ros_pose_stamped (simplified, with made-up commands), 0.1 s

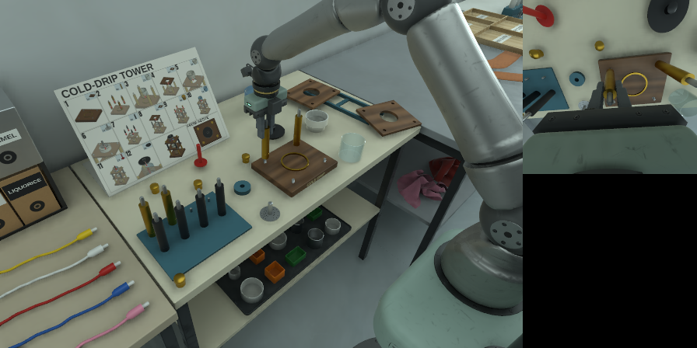R 632 24 132, 0 0 -100, 1 -100 0, 21. Base. Camera 30 561 690, 57 -49 -66, -65 -76 1
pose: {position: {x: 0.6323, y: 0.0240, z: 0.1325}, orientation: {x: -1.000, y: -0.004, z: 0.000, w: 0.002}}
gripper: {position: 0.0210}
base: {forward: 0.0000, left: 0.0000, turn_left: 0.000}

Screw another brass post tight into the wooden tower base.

pose: {position: {x: 0.6322, y: 0.0240, z: 0.1295}, orientation: {x: -1.000, y: -0.004, z: -0.003, w: 0.003}}
gripper: {position: 0.0103}
